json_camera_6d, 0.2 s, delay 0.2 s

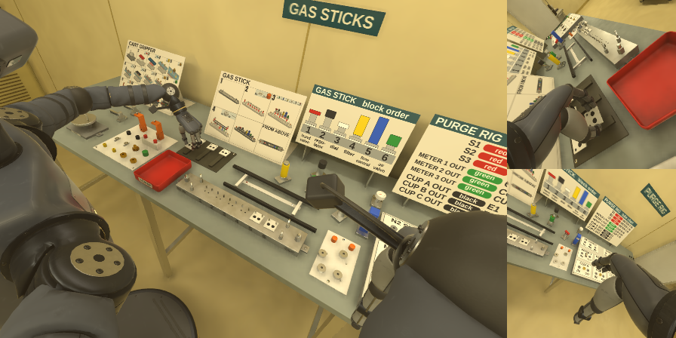R 167 152 321, -8 75 66, 71 -43 56, 96, tips 15 -12 123, 21 106 124, 4 106 125, -13 107 122, -28 104 102. L -269 -103 1040, -8 75 66, -82 -43 39, 33, tips 15 -22 124, 24 -70 125, 7 -71 125, -10 -40 61, -21 -40 55. Base. Camera 1520, 8 -75 -66
{"right": {"position": [0.167, 0.152, 0.321], "rotation": [-0.703, -0.512, 0.494, 0.707, -0.426, 0.564], "gripper": 0.096, "thumb": [0.015, -0.012, 0.123], "index": [0.021, 0.106, 0.124], "middle": [0.004, 0.106, 0.125], "ring": [-0.013, 0.107, 0.122], "little": [-0.028, 0.104, 0.102]}, "left": {"position": [-0.269, -0.103, 1.040], "rotation": [-0.572, 0.509, -0.643, -0.816, -0.430, 0.386], "gripper": 0.033, "thumb": [0.015, -0.022, 0.124], "index": [0.024, -0.070, 0.125], "middle": [0.007, -0.071, 0.125], "ring": [-0.010, -0.040, 0.061], "little": [-0.021, -0.040, 0.055]}, "base": [0.000, 0.000, 0.000]}

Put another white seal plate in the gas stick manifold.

{"right": {"position": [0.167, 0.152, 0.321], "rotation": [-0.702, -0.513, 0.494, 0.707, -0.426, 0.564], "gripper": 0.096, "thumb": [0.015, -0.012, 0.123], "index": [0.021, 0.106, 0.124], "middle": [0.004, 0.106, 0.125], "ring": [-0.013, 0.107, 0.122], "little": [-0.028, 0.104, 0.102]}, "left": {"position": [-0.214, -0.054, 0.980], "rotation": [-0.559, 0.515, -0.649, -0.825, -0.424, 0.374], "gripper": 0.018, "thumb": [0.016, -0.036, 0.122], "index": [0.023, -0.062, 0.123], "middle": [0.006, -0.063, 0.123], "ring": [-0.010, -0.041, 0.057], "little": [-0.021, -0.041, 0.052]}, "base": [0.000, 0.000, 0.000]}
